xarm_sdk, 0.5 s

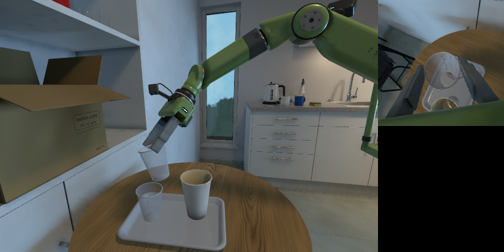R 632 88 985, 43 54 -72, 66 -74 -16, 62. Camera 439 469 1130, 23 -95 -22, -97 -23 -3
arm.set_servo_cartesian([631.9, 87.7, 985.0, -167.2, -42.6, 32.9])
arm.set_gripper_position(508)

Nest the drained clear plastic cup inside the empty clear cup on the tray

arm.set_servo_cartesian([649.0, 90.9, 945.7, -179.9, -53.4, 52.0])
arm.set_gripper_position(497)
